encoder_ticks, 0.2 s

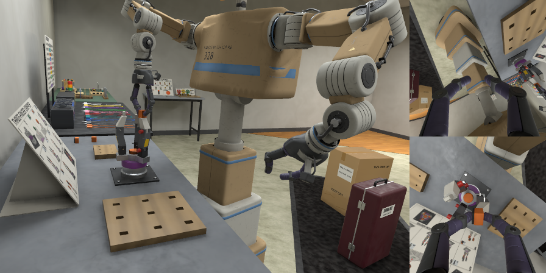R joints 106 5 -112 95 -68 14 75, 367 -91 256, -1 0 -100, -27 96 1, 14, tips 0 -16 145, 0 15 146. L joints 89 68 -128 72 -62 54 -133, 266 429 188, -19 -67 -72, 74 -57 34, 25, tips 0 21 146, 0 -20 147. Torso joints 665. Base. Camera 822 789 422, -63 -73 -24, -77 64 8
3251,2102,772,3134,1279,2209,2898,14,0,-16,145,0,15,146,3065,2817,595,2864,1341,2667,540,25,0,21,146,0,-20,147,665,0,0,2048

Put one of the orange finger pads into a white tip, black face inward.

3251,2103,771,3135,1280,2209,2898,1,0,-16,144,0,14,146,3065,2818,595,2864,1341,2667,540,25,0,21,146,0,-20,147,665,0,0,2048
